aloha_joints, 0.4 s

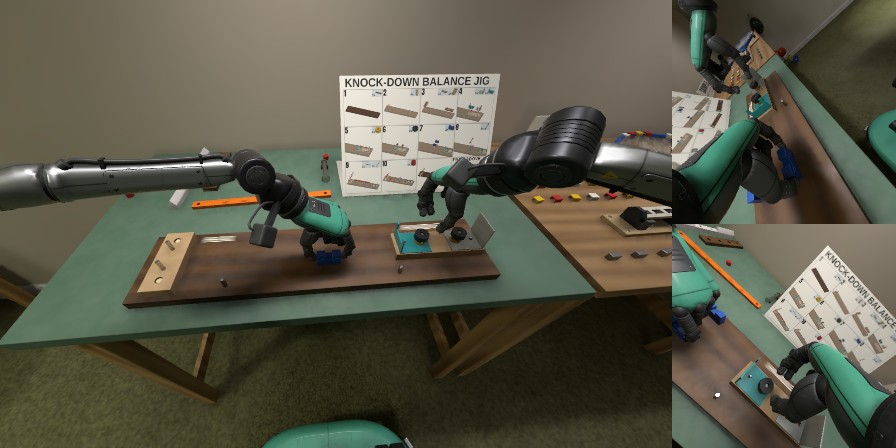R joints 92 80 -81 133 -114 66 -134, 451 -224 121, 0 1 -100, 98 20 0, 30, tips 15 24 124, 24 70 125, 7 69 125, -10 40 66, -21 39 59. L joints 101 37 -103 106 105 -44 -28, 434 -24 50, 2 0 -100, -2 100 -1, 31, tips 14 -15 124, 15 -77 125, 6 -45 63, -10 -43 56, -22 -42 51. Torso joints 233. Base. Head -5 38. Camera 145 -8 436, 69 -7 -72, -9 -100 1
[1.765, 0.637, -1.795, 1.849, 1.837, -0.767, -0.489, 0.32, 0.014, -0.015, 0.124, 0.015, -0.077, 0.125, 0.006, -0.045, 0.063, -0.010, -0.043, 0.056, -0.022, -0.042, 0.051, 1.600, 1.395, -1.406, 2.315, -1.992, 1.145, -2.335, 0.31, 0.015, 0.024, 0.124, 0.024, 0.070, 0.125, 0.007, 0.069, 0.125, -0.010, 0.040, 0.066, -0.021, 0.039, 0.059, 0.233, 0.000, 0.000, 0.000, -0.088, 0.662]

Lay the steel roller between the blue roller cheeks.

[1.765, 0.637, -1.795, 1.849, 1.837, -0.767, -0.489, 0.42, 0.014, -0.008, 0.124, 0.015, -0.084, 0.125, 0.006, -0.044, 0.069, -0.010, -0.041, 0.062, -0.022, -0.040, 0.056, 1.600, 1.395, -1.406, 2.315, -1.992, 1.145, -2.335, 0.32, 0.015, 0.024, 0.124, 0.024, 0.069, 0.125, 0.007, 0.069, 0.125, -0.010, 0.040, 0.066, -0.021, 0.039, 0.059, 0.233, 0.000, 0.000, 0.000, -0.088, 0.662]
